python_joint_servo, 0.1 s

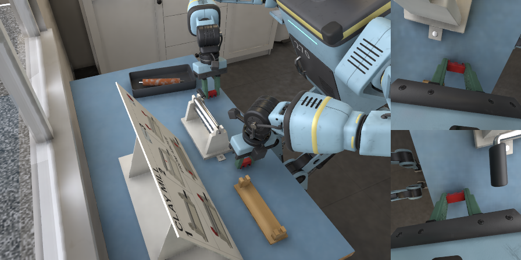R joints 123 33 -99 113 -89 69 -17, 447 -62 17, -2 24 -97, 99 12 1, 34. L joints -37 121 57 117 97 -64 -31, 461 272 19, 2 -15 -99, -99 -11 -1, 34. Torso joints 331. Camera 758 748 680, -21 -68 -70, -96 29 0
right.servo_j([2.144, 0.570, -1.721, 1.976, -1.553, 1.203, -0.303])
right.gripper.move(0.034)
left.servo_j([-0.640, 2.110, 0.993, 2.046, 1.700, -1.123, -0.533])
left.gripper.move(0.034)
torso.move(0.331)

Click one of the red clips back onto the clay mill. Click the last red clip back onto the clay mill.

right.servo_j([2.185, 0.571, -1.713, 1.981, -1.513, 1.217, -0.303])
right.gripper.move(0.024)
left.servo_j([-0.609, 2.103, 1.005, 2.053, 1.725, -1.152, -0.536])
left.gripper.move(0.001)
torso.move(0.330)
